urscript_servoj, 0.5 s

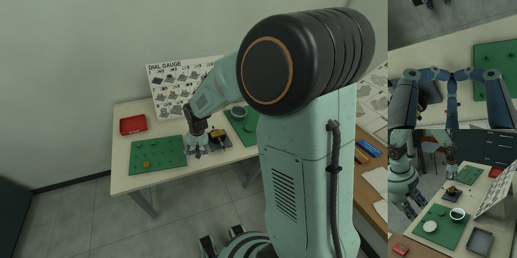R joints -9 20 117 -3 35 -34, 401 66 45, 0 -1 -100, 71 71 -1, 8, tips 0 -13 132, 10 6 132, -10 5 133. Torso joints 255. Base. Head -17 50. Camera 47 188 649, 62 -19 -77, -29 -96 0
servoj([-0.1593, 0.3411, 2.0471, -0.0529, 0.6038, -0.5849])
rq_move(241)
set_thumb([0.000, -0.013, 0.132])
set_index([0.010, 0.006, 0.132])
set_middle([-0.010, 0.005, 0.133])
set_torso([0.255])
set_base([0.000, 0.000, 0.0000])
set_head([-0.2971, 0.8714])

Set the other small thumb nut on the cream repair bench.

servoj([-0.1581, 0.4346, 2.0582, -0.0538, 0.4973, -0.5831])
rq_move(255)
set_thumb([0.000, -0.010, 0.130])
set_index([0.007, 0.004, 0.130])
set_middle([-0.004, 0.002, 0.129])
set_base([0.000, 0.000, 0.0001])
